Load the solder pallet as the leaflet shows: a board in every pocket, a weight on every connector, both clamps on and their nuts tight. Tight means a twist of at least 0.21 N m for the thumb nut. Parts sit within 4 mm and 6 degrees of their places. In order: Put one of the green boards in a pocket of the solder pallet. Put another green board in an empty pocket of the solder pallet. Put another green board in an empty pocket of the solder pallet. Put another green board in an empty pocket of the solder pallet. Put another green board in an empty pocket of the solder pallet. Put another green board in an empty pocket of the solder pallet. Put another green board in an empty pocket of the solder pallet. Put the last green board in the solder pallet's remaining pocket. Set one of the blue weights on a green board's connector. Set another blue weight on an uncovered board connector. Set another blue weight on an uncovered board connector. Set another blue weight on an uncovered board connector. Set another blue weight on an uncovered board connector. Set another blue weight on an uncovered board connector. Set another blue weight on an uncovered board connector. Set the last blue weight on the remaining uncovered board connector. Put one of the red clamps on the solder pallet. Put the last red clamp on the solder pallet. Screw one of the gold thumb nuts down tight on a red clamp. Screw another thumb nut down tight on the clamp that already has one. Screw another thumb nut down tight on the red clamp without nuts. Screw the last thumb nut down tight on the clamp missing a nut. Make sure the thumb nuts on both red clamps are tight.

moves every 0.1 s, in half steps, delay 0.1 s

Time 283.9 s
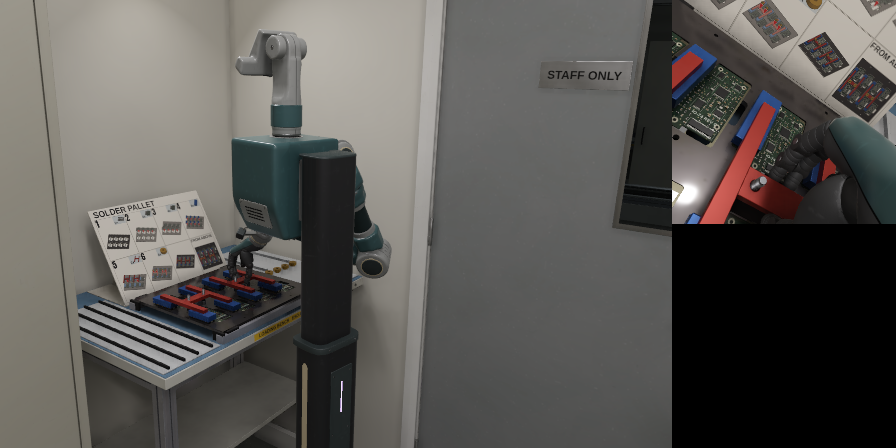C515 R430649656497600494420501559026t514525624i524566625m506566625r490543556l478542551e531626641

R500480497i500509500m500508500r500498506l501498505
R499462498m500506500r500499505l500499504
R499448498r500499503l500499503
R499450498r500500502l500500502
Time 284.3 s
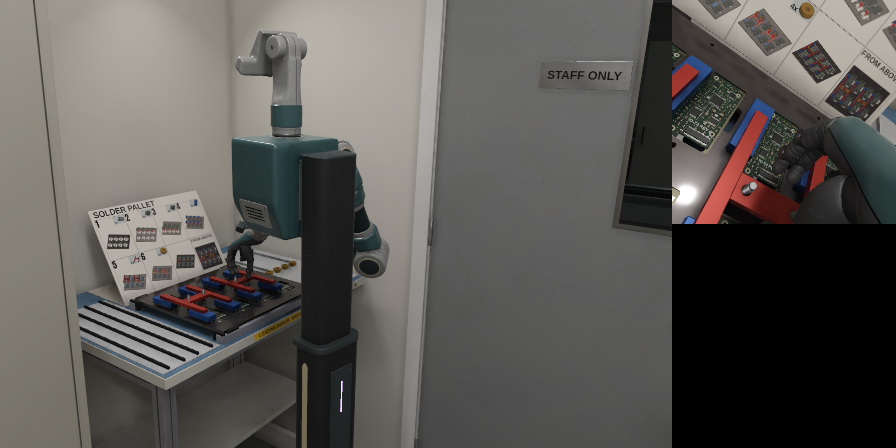C515 R430643656497600494420501559041t515519624i524575625m506575625r490541561l478540555e530626643

R500466497r500500502
R500482497r500500502l501500502
Rr500500502
Rr500500502l500500502
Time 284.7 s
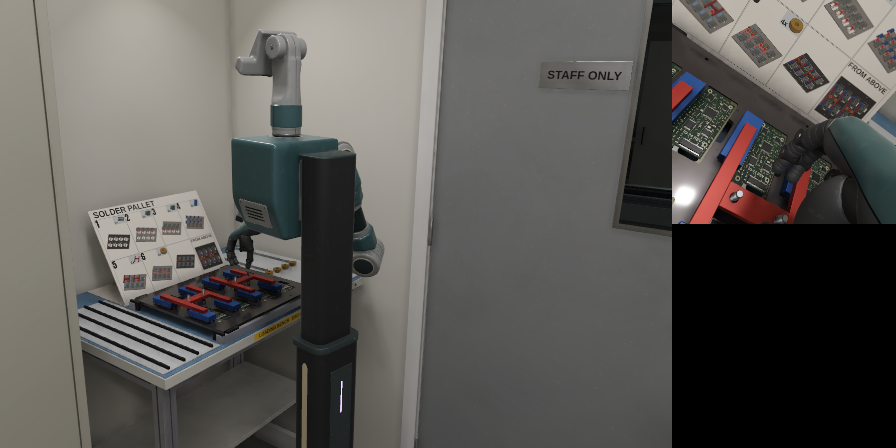C515 R430636656497600494419501559042t515518624i524575625m506575625r490541564l478540557e526626646

Rr500500502
Rl500500501 B499500500
Rr500499501 B492499500
B478496500
B463494500
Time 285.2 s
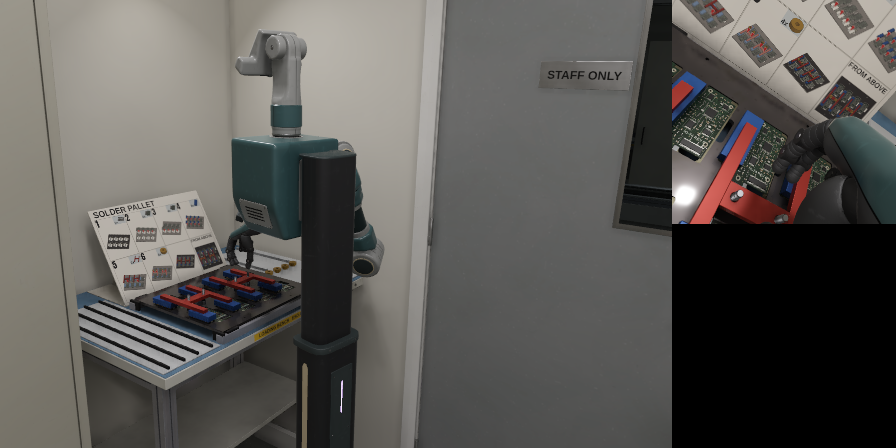C515 R431637656498600494419502559042t515518624i524575625m506575625r490541566l478539559e527626645

B453492499
B449492499
B452492500
B460493500
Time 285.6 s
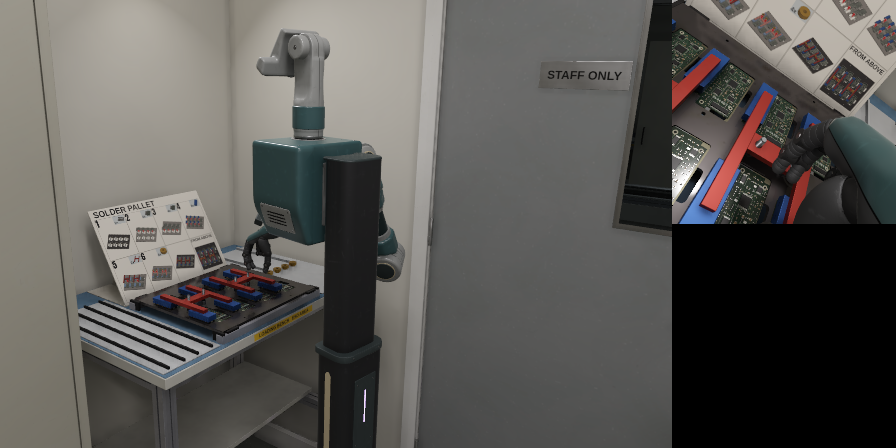C515 R447636645497600494420501559042t515518624i524575625m506575625r490540566l478539559e543626634

B473495500
B489498500
hold
hold
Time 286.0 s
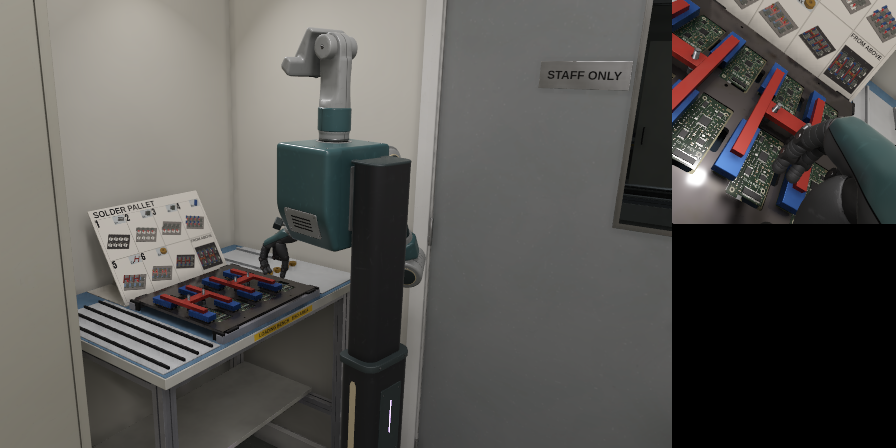C515 R458636637497600494420501559042t515518624i524575625m506575625r490540566l478539559e553626627

hold
hold
hold
hold
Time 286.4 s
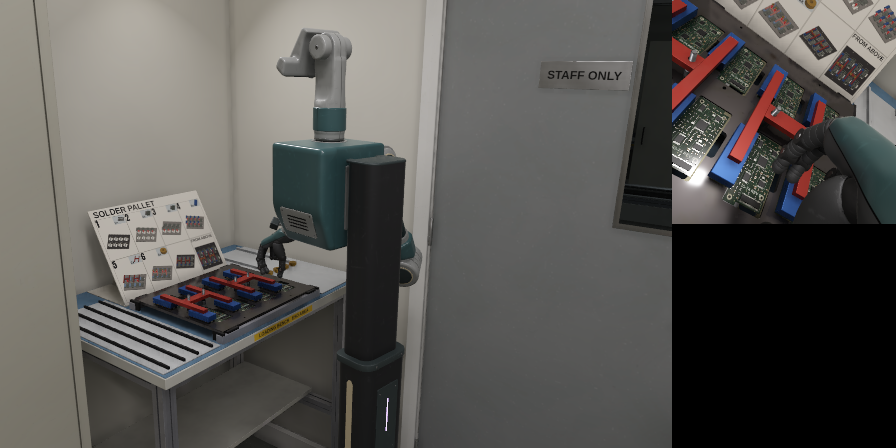C515 R456636638497600494420502559042t515518624i524575625m506575625r490540566l478539559e552626628

hold
hold
R493494507
R483490522500498500500
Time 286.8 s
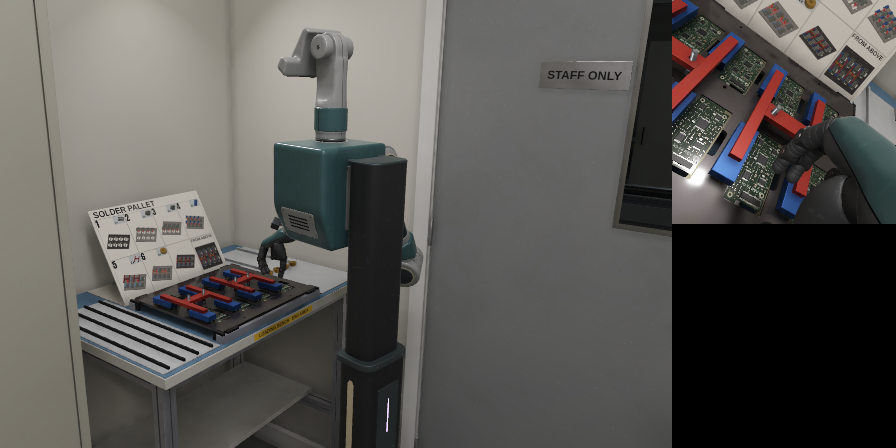C515 R457636638497600494420501559042t515518624i524575625m506575625r490540566l478539559e552626627

R466496546502494499500
R451504569503492500500
R444512584503488500500
R446518590503486500500
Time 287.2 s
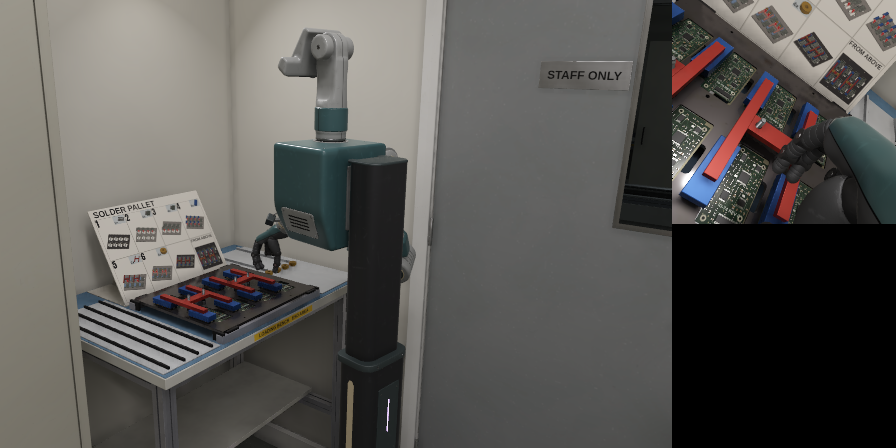C515 R450636648498600495417501556042t515518624i524575625m506575625r490540566l478539559e546625634

R458518596503486500500
R470518600503488500500
R485520604503488500500
R500522603504486502500
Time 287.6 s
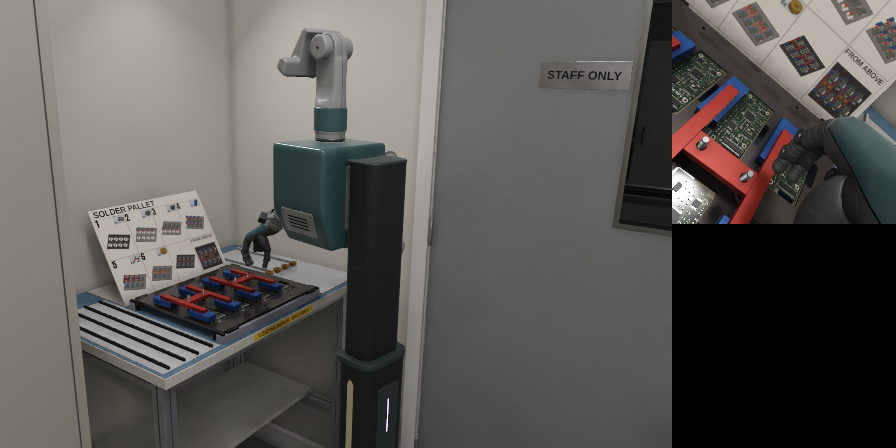C515 R440639669499600496412501548042t515518624i524575625m506575625r490540566l478539559e539621644

R514522603504486502500
R523524601503486500500
R524532593503488500500
R520542577503490500500
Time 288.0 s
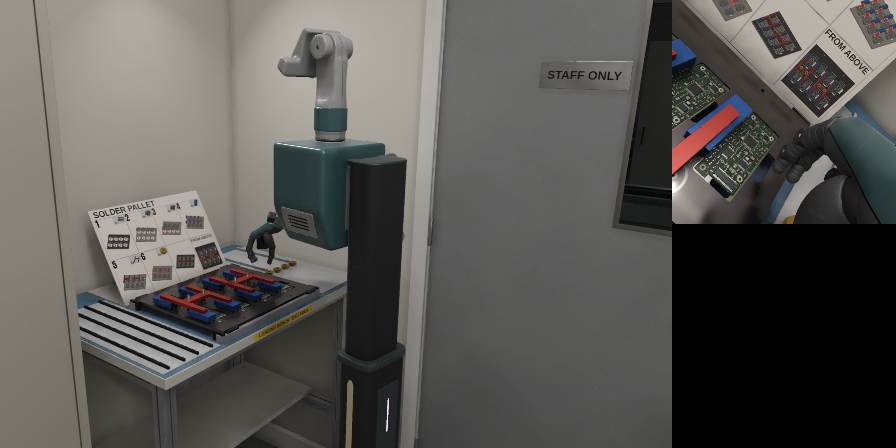C515 R442644692499600497408500538042t515518624i524575625m506575625r490540566l478539559e540615652

R513540547
R507532520503498500500
R504518502
hold
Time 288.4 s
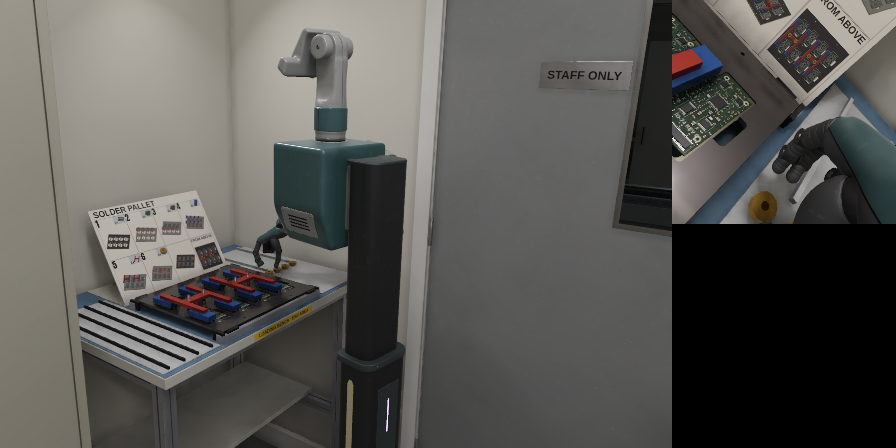C515 R445653704498600498406499534042t515518624i524575625m506575625r490540566l478539559e539613654

hold
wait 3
R498498497
hold
hold
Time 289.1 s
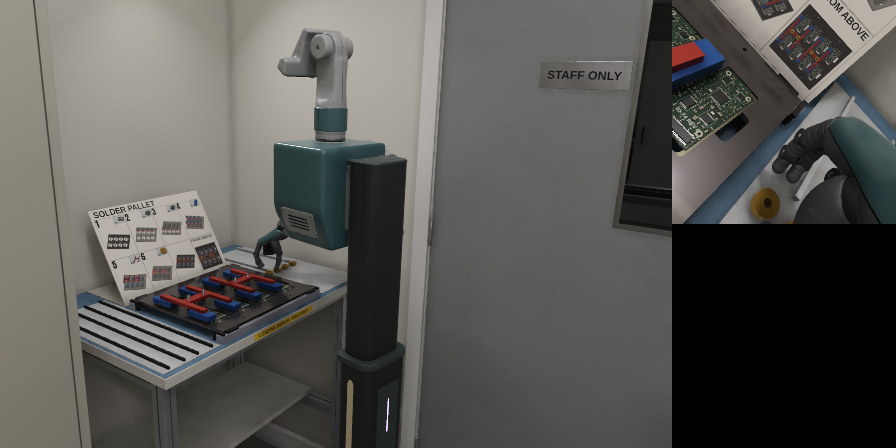C515 R445653704498600499406499534042t515518624i524575625m506575625r490540566l478539559e539613654

hold
R500514497t500505500i500495500m500495500
R503528498
R502528496t500505500i500495500m500495500
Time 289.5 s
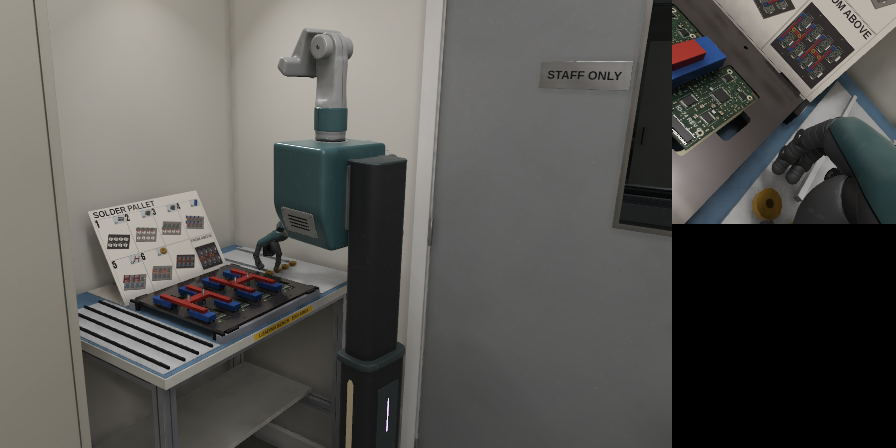C515 R445656704498600499406499534037t515520624i524572625m506572625r490540566l478539559e539614654

R500516497t500504500i500495500m500495500
Rt500504500i500495500m500495500
Rt500504500i500495500m500495500
Rt500505500i500495500m500495500
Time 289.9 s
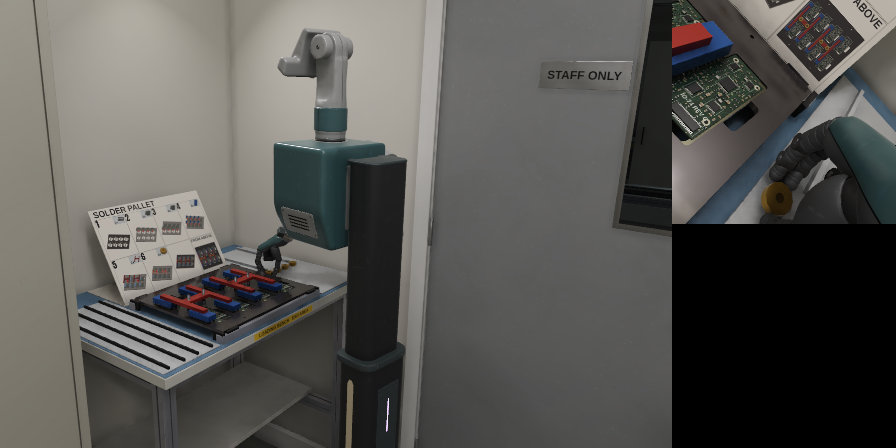C515 R445659704498600499406499534026t515525624i524566625m506566625r490540566l478539559e539615653

Rt500505500i500495500m500495500
Rt500502500i500499500m500499500
Rt501506498i499497499m500498498r500500499
Rt501512496i499495498m500496497r500500497l501500498
R500498497t501514496i499494498m500494497
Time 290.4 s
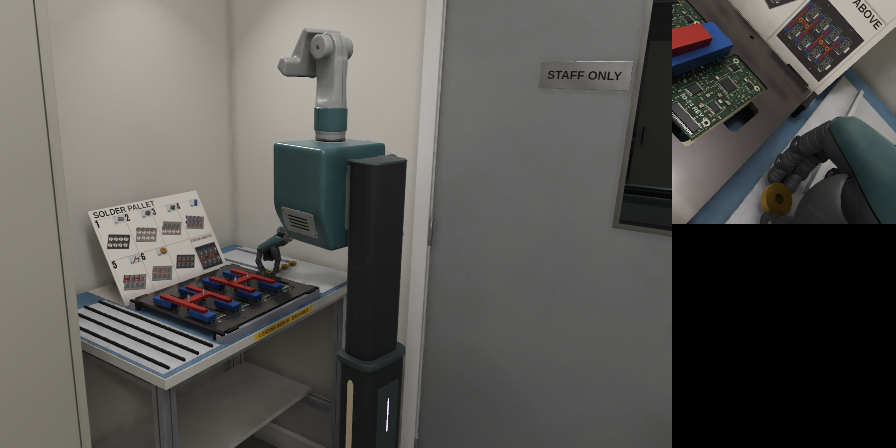C515 R445659704498600499406499534022t515527625i524564626m506564626r490540566l478539559e539615653

R500490497r500500497l501501497
R499478496500498500500i499493498m500494498r500500497
R497464485500488500500r500500497l500500498
R494454475502474499500r500500497l500500498
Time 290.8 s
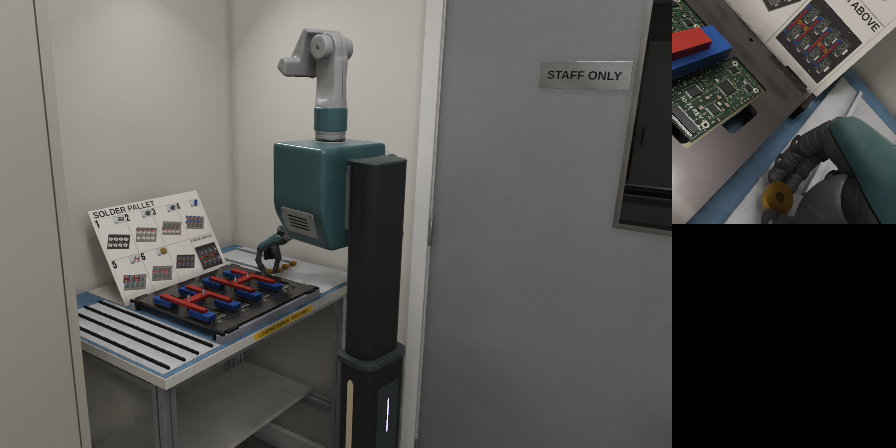C515 R445657704498600498406499533020t515529624i524564626m506564625r490540562l479540556e539614653

R491456463502454499500
R488464452500438500500r500501497l500501498
R486468446498430501500e479484519
R485470444498428501500e468488518
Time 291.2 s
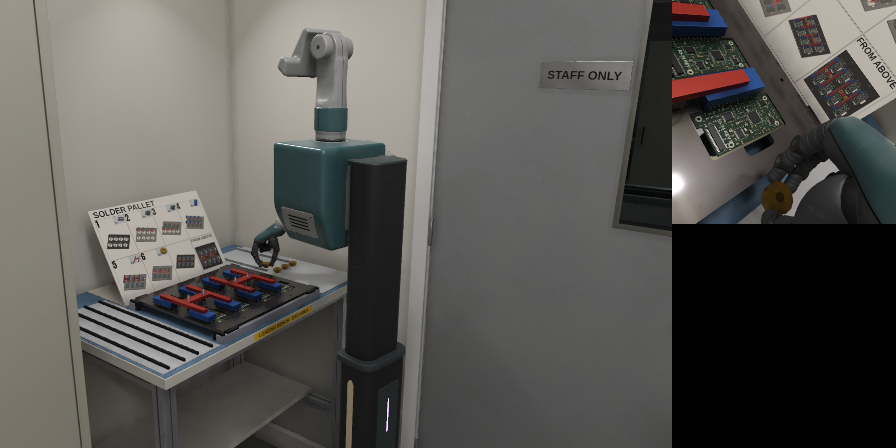C515 R443648696499600500400499502020t515528624i524563625m506563625r490540559l479541554e539610658

R484474440500428500500r500501498l500501498
R484476440500426500500
R484476440499426498500
R484476440499426498500r499502499
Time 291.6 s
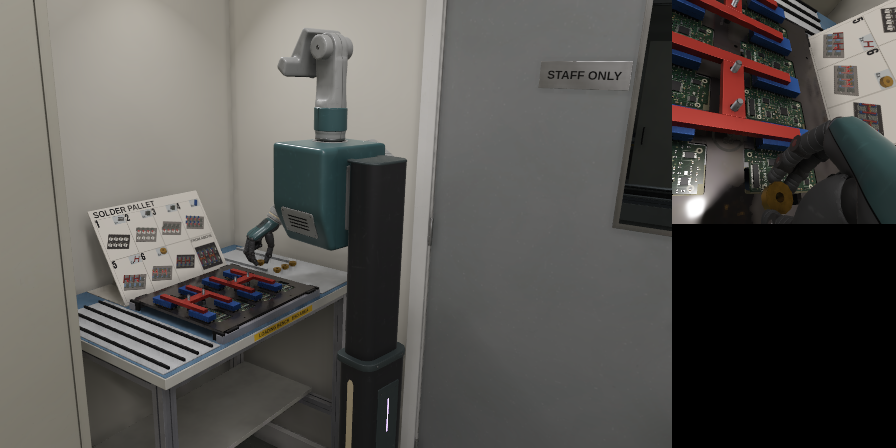C515 R440643684499600500413499450020t515528624i524563625m506563625r490541557l478542551e532607661

R486478439499428498500
R485480437497428500500
R483484438500430500500
R484488443500438500500
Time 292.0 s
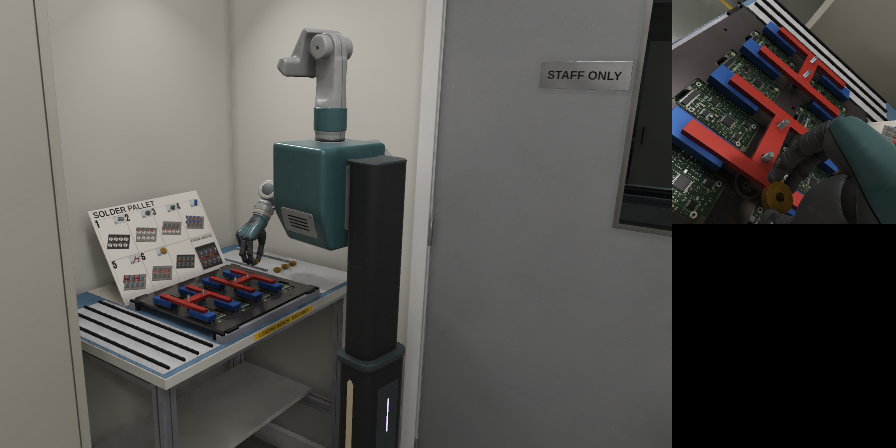C515 R437638672499600499452499412020t515528624i524563625m506563625r490543556l478542551e520604664

R488500455499458498500
R492512469499480498500
R497512482500492500500
hold
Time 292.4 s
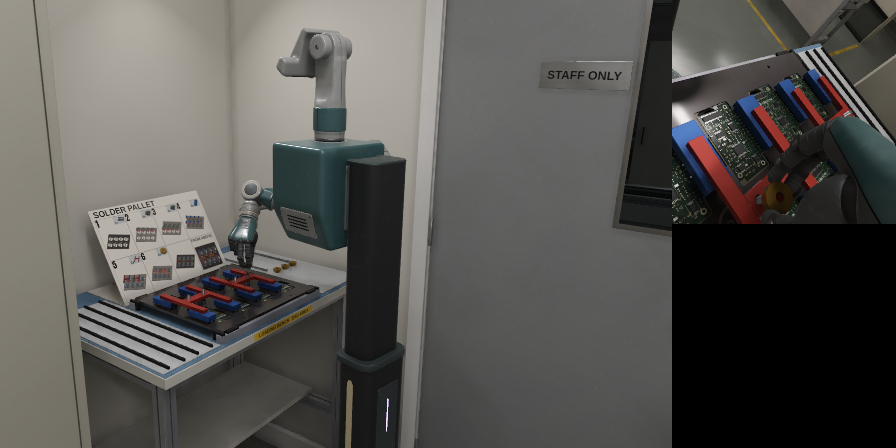C515 R434638662499600500483500402020t515528624i524563625m506563625r490543556l478542551e512604663

hold
R500506497499502498500
R500514497
R500516497
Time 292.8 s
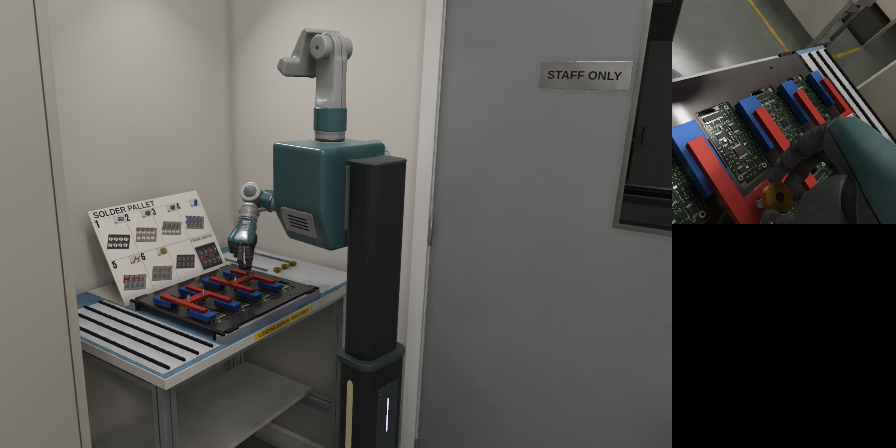C515 R434639662499600499483499401020t515528624i524563625m506563625r490543556l478542551e512604663

R500514497
R500512497
R500508497
R500504497
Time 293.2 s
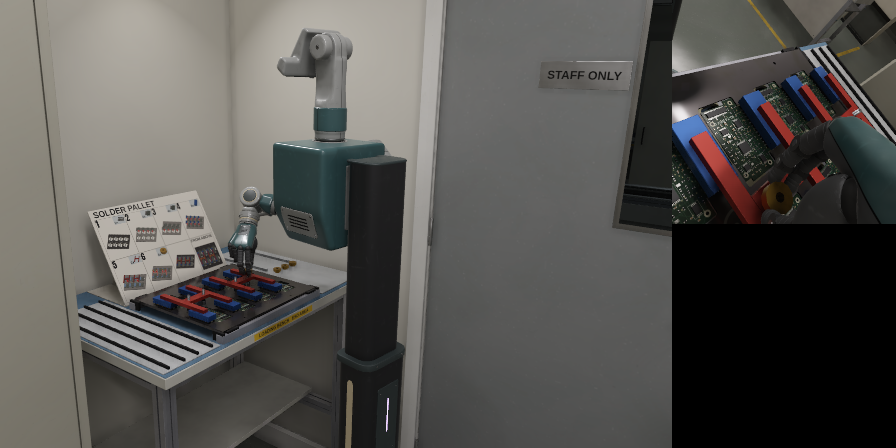C515 R434643662500600499483499401020t515529624i524563625m506564625r490543556l478542551e512605662

hold
hold
R499498498501526502500t502517495i498490497m500492497
R498498497501554502500t502518495
R499498498501582502500
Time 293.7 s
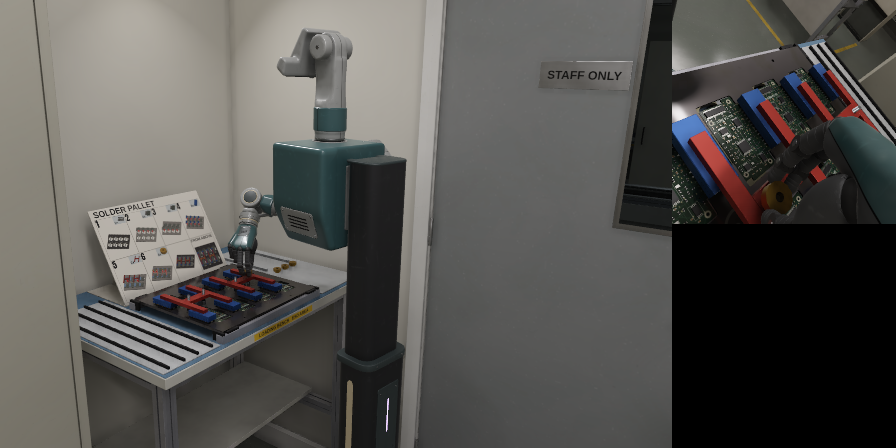C515 R434643662500600499476499403019t515529624i524563625m506563625r490543556l478542551e514606662

R499500498500604500500t502517495
R498500497500612500500
R498500497500614500500t502515496m500493498e570534458
R498500497500614500500t502514496i498491497m500494498
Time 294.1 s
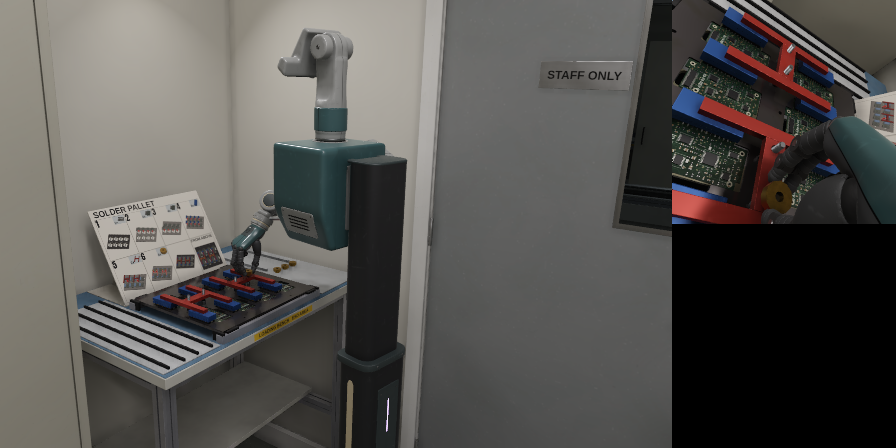C515 R434643662500600499418499442019t515529624i524563625m506563625r490543556l478542551e529612657

R498498497500610500500e529544440
R498498497501592502500t502513496i499492497m499495498
R499498498503570500500i499493498
R499498498502540499500
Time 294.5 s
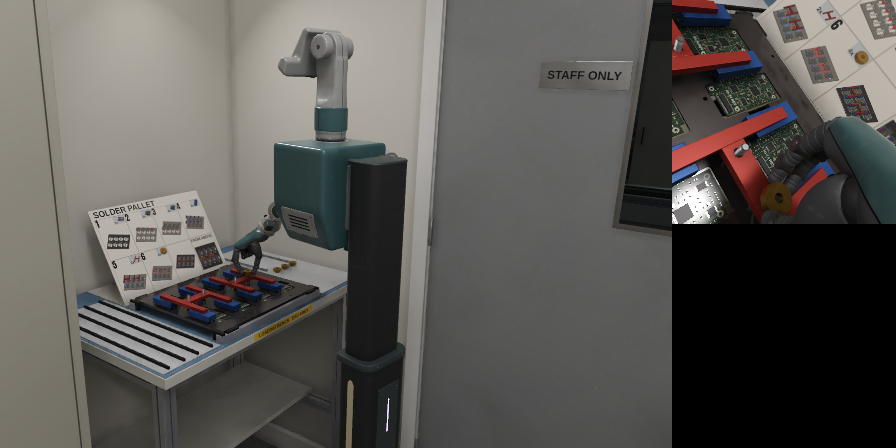C515 R434644662498600498401499517020t515528624i524563625m506563625r490543556l478542551e536621645

Rt503516496i498492498m500495498
Rt503517495m500494498
hold
Rt502513497i499494498m500496499
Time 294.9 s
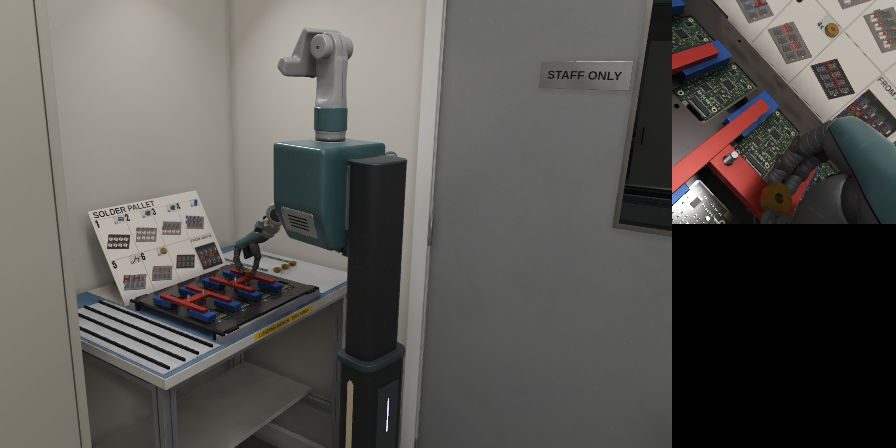C515 R434644662498600499406499534020t515528624i523563625m506562625r490543556l478542551e535623641

R496498498501500502500t500504499i500498499m500499499
R494498499502498503500t500499500i500501500m500501500
R492496499503498508500t500499500i500502500m500502500
R486498498503500508500t500500499i500503500m500503500
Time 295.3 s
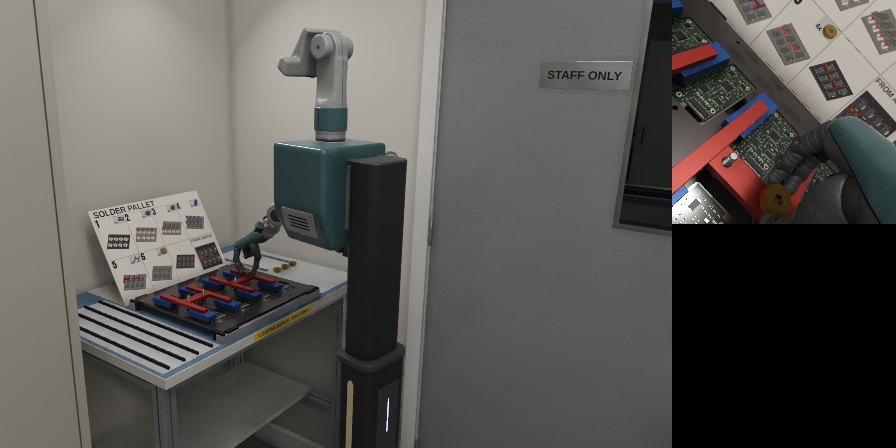C515 R434643662497600500406497534022t515525625i524563625m506562625r490543556l478542551e536623641

R478498489502500506500t500501499i500503500m500503500
R469500480t501500499i500507500m500507500r500499501l500499501
R461500486i500507500m500507500r500499502l500500503
R460500502t502506499r500498506l500499504
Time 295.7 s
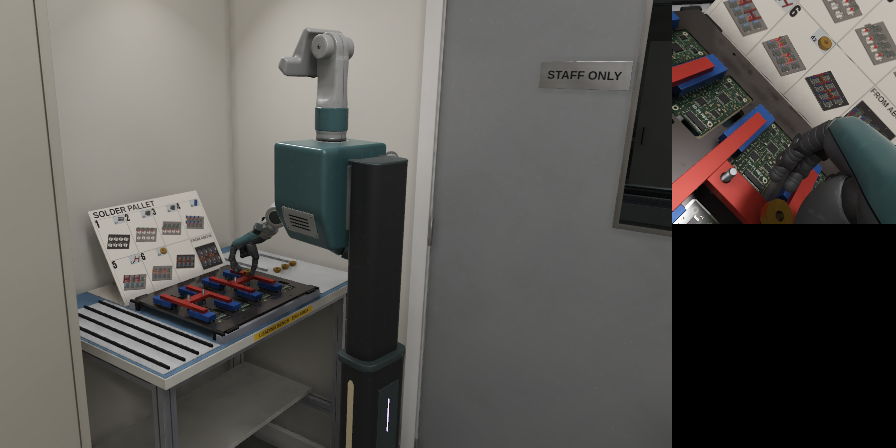C515 R430643661492600501406492534037t513515625i523567625m506567625r490543556l478542551e534625639

R471502521t500508499m500503500r500499504l501498506
R487502534t498508499r501497504
R510500535t496507499r500498503l501500502
R527500528t495503500r500499503l500500502
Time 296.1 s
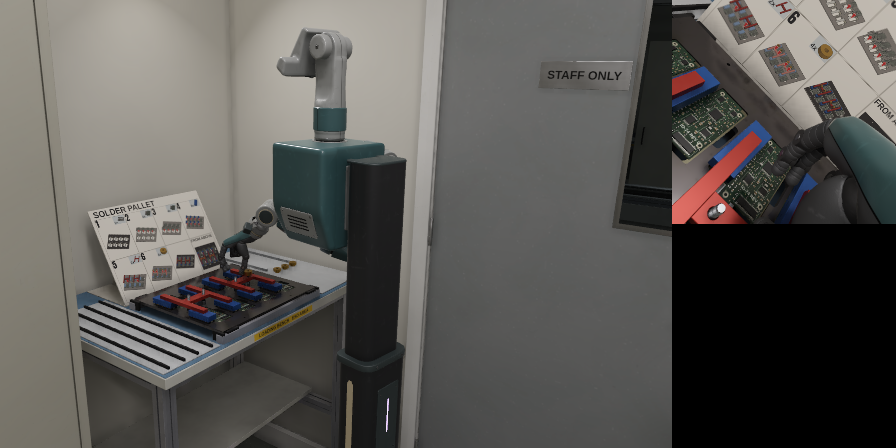C515 R423643664492600501406492534036t519521624i524572625m506572625r490540561l478540557e528624641

R536502506t497499501
R538504488
R528502470t499492502r500501501l501499501
R514504458t502489502r500501501
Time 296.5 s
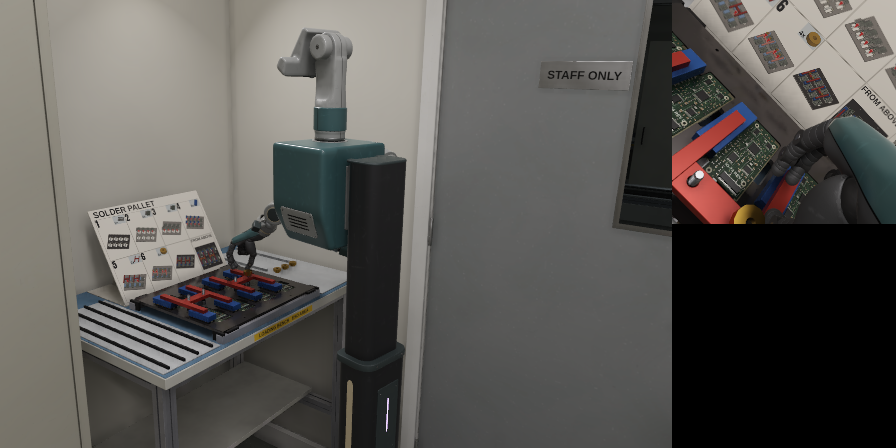C515 R430643668492600501406492534028t512530623i524572625m506573625r490539564l478540559e534623642

R493504456t505489502r500501501
R473502462t509493501
R461500483t509499500r500500501
R458500503t507504500
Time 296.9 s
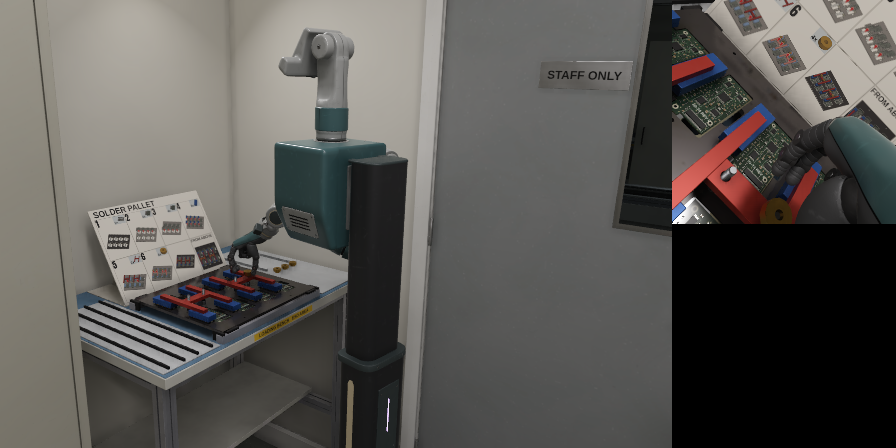C515 R430643661492600501406492534044t511513625i524572625m506573625r490540566l479539560e534625639

R471500521t503506500
R487500534t500507500
R509500533t497505499
R527500528
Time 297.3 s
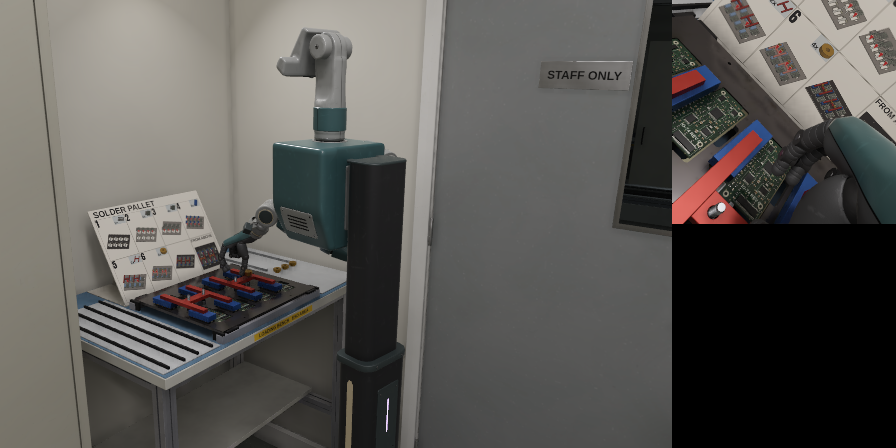C515 R423643664492600501406492534039t523518625i524572625m506573625r490540566l479539560e528624641

R540502508t492499500
R542504490t491494501
R534504471t493488502
R518504456t498485502
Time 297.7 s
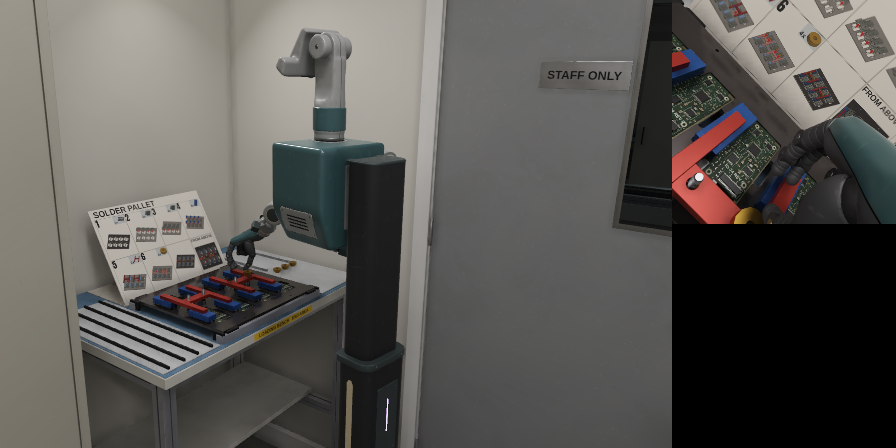C515 R429643668492600501406492534026t514532622i524572625m506573625r490540566l479539560e534623642

R495504455t502486502
R473502462t506491501
R461502483t507497501
R460500502t507503501
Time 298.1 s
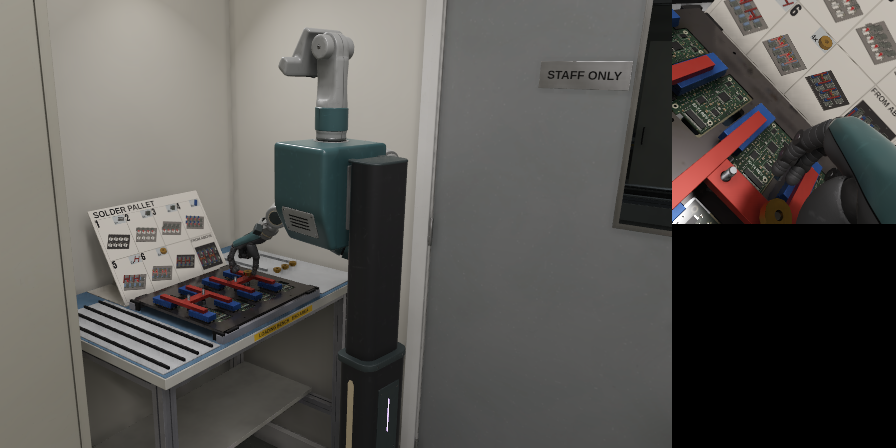C515 R430644661492600501406492534046t510512624i524572625m506573625r490540566l479539560e534625639

R472500522t504507500
R487500534t501511500
R508498536t497512499
R526500530t493509499
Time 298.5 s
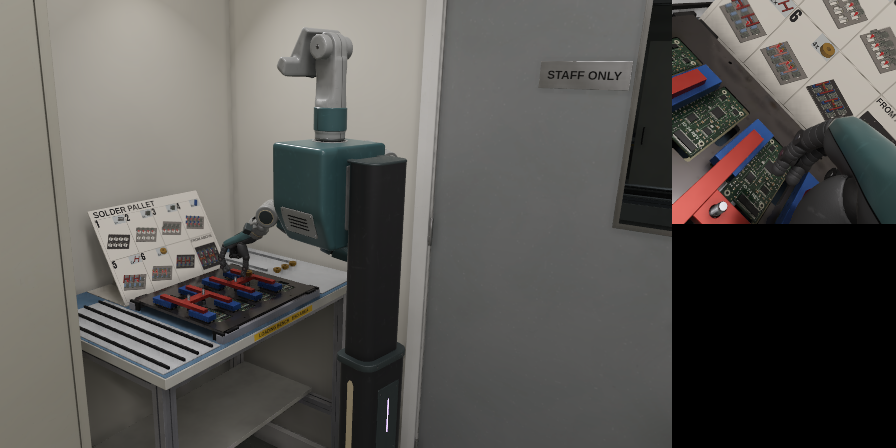C515 R423644664492600501406493534043t524514625i524572625m506573625r490540566l479539560e528624641

R540502511t491502500
R544504489t491496500
R534504471t493491501
R520504459t497487502
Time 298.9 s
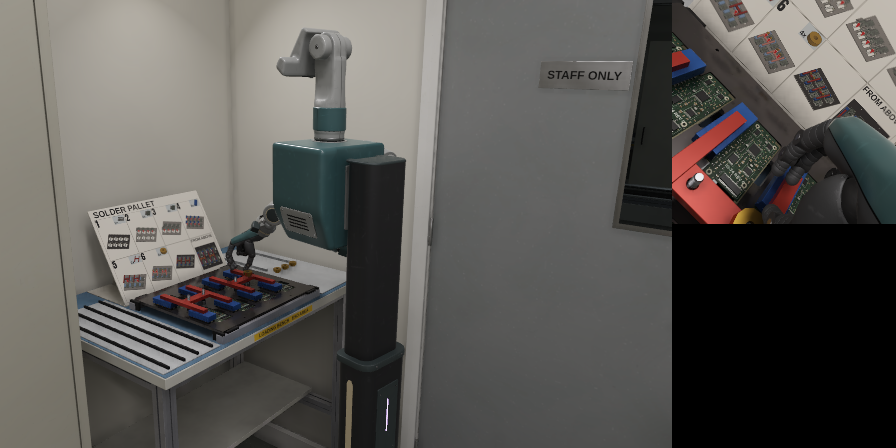C515 R429643668492600501406492534025t514532622i524572625m506573625r490540566l479539560e534623642

R507502465t502486502
R499502478t507490502
Rt508495501
Rt504500500
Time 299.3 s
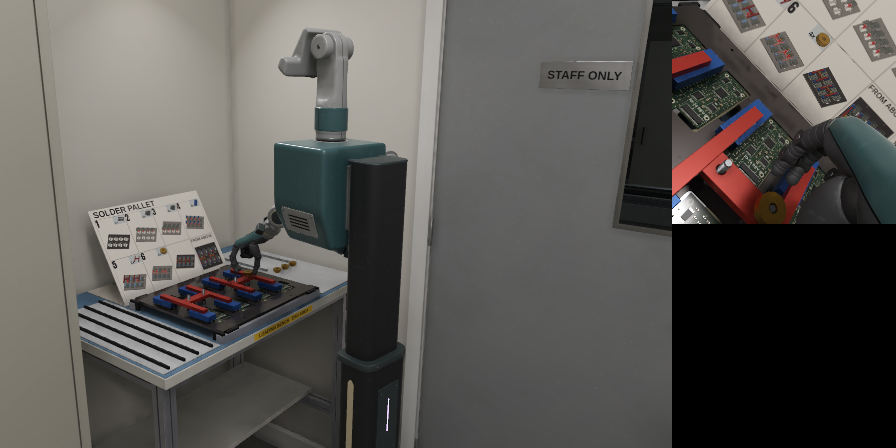C515 R432644663492600501406492534041t511517624i524572625m506573625r490540566l479539560e536624640

Rt502504500
hold
Rt500505500
R502500499
